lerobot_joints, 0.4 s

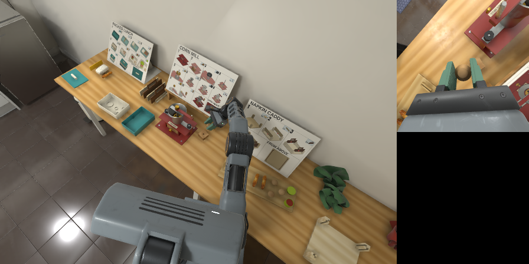R joints -6 55 64 37 82 54, 585 166 181, -32 57 -76, 87 49 -1, 30. Torso joints 595. Base. Camera -52 133 1121, 52 7 -85, 22 -97 5
{"j1.pos": -5.8, "j2.pos": 55.4, "j3.pos": 64.2, "j4.pos": 37.2, "j5.pos": 81.8, "j6.pos": 53.9, "grip.pos": 32, "t1.pos": 595.3, "forward.pos": 0.0, "left.pos": 0.0, "turn_left.pos": 0.0}

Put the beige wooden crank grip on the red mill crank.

{"j1.pos": -10.7, "j2.pos": 54.8, "j3.pos": 52.3, "j4.pos": 41.6, "j5.pos": 84.5, "j6.pos": 70.3, "grip.pos": 0, "t1.pos": 595.3, "forward.pos": 0.0, "left.pos": 0.0, "turn_left.pos": 0.0}
